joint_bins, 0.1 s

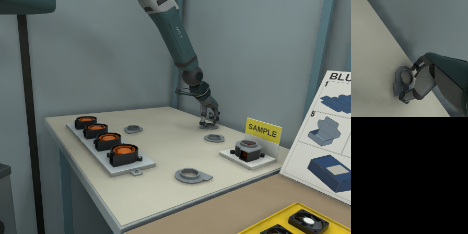R joints 34 94 52 -4 -11, 631 -380 10, -3 -12 -99, 90 -43 2, 31, tips 16 16 107, 15 80 110, 6 44 68. Torso joints 914. Base. Camera -354 -562 286, 92 31 -24, 33 -94 5

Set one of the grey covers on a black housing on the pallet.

128 127 129 128 135 84 128 128 128 128 128 128 128 128 130 128 128 128 128
